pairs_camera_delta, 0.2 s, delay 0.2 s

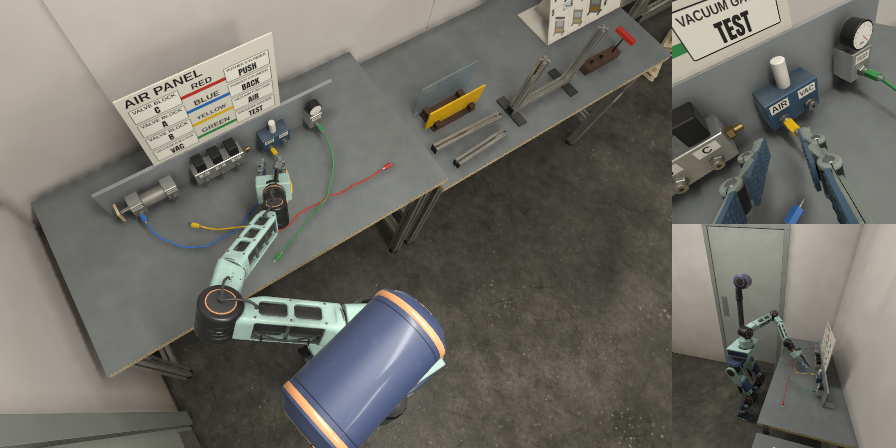R -198 -186 1429, -15 -56 81, 99 -13 9, 37. Base. Camera 1376, 4 -37 -93

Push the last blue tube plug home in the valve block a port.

position x=-19 y=+33 z=-9 rotation rx=-0.8 ry=+6.9 rz=+16.6 | base forward=+0 left=+0 turn_left=+0.0
